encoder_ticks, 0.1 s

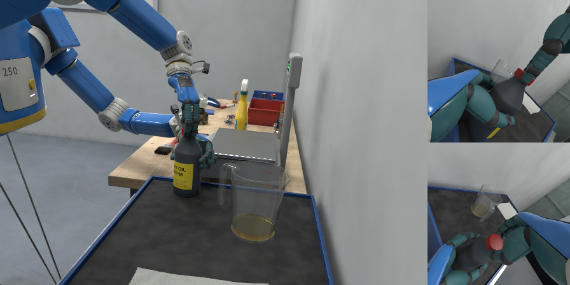R joints 121 24 -121 79 -74 81 -49, 618 -51 175, 0 0 -100, 41 -91 0, 29, tips 13 27 124, 21 73 125, 4 69 125. L joints 33 22 -29 80 99 -37 19, 623 -51 95, -21 -96 -20, -98 22 0, 64, tips 15 -7 125, 21 -86 126, 4 -87 126. Torso joints 715. Camera 784 -952 433, -10 95 -30, 99 13 6
3428,2320,669,2943,1202,2972,1488,29,13,27,124,21,73,125,4,69,125,2424,2304,1721,2957,3170,1624,2269,64,15,-7,125,21,-86,126,4,-87,126,715

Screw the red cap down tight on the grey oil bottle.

3412,2295,670,2888,1241,3017,1523,15,18,55,114,20,54,120,5,58,121,2424,2304,1722,2956,3170,1624,2269,49,17,-41,119,20,-64,123,4,-75,124,715
